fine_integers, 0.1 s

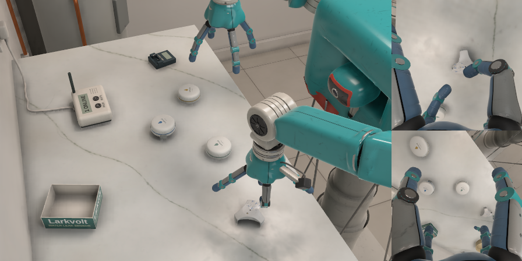R 401 -121 253, 0 0 -100, 0 100 0, 126, tips 0 -73 123, 72 0 123, 0 72 123, -72 0 123. L 419 153 79, -1 1 -100, 38 93 0, 30, tips 0 22 111, 96 0 108, 0 -21 111, -96 0 108. Camera 741 640 811, -24 -67 -70, -94 34 0
40080,-12102,25293,12,-31396,-3,12610,0,-7254,12323,7235,0,12329,0,7235,12329,-7235,0,12329,41878,15265,7894,-6046,-30688,-57,3001,0,2196,11097,9645,0,10838,0,-2145,11098,-9645,0,10839

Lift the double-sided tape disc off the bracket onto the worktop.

40095,-12095,25285,8,-31402,-4,12610,0,-7253,12323,7235,0,12329,0,7235,12329,-7235,0,12329,41743,14922,6404,-3482,-31071,-37,3026,0,2180,11093,9571,0,10845,0,-2180,11061,-9570,0,10846
